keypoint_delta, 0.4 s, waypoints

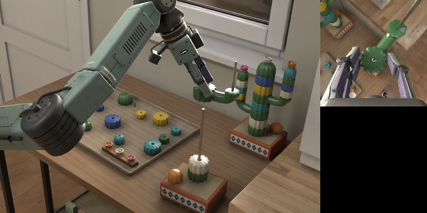R 123 514 993, 50 86 2, 5 -1 -100, 54. Base. Camera 860, 1 50 86, 100 -3 0

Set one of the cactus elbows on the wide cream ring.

R501634499500500489499500511
